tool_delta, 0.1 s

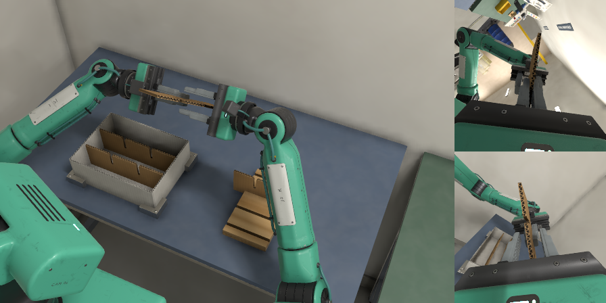R -87 791 837, -88 11 47, 25 -73 63, 37. L -103 811 865, 89 -8 -45, 25 -73 63, 5. Base. Camera 2013, 0 75 66, 100 0 0

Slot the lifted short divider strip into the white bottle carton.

R500500500500500500503 L500500500500500500495 B500500500
